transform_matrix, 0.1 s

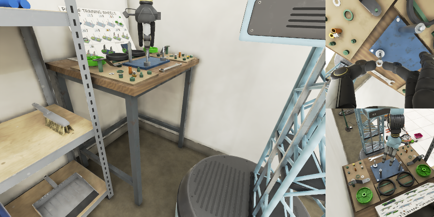R 600 -91 899, 0 0 -100, 57 -82 0, 14, tips 0 -21 158, 30 110 168, 0 16 161, -30 110 168. Base. Camera 146 586 1012, 40 -78 -49, -88 -48 3
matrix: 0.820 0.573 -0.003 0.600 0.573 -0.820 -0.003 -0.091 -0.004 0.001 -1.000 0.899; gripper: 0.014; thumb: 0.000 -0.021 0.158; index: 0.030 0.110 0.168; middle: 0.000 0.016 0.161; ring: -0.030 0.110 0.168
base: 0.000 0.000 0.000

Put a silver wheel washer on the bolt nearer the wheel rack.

matrix: 0.820 0.572 -0.002 0.603 0.572 -0.820 -0.003 -0.092 -0.004 0.001 -1.000 0.897; gripper: 0.000; thumb: 0.000 -0.018 0.157; index: 0.030 0.109 0.168; middle: 0.000 0.012 0.158
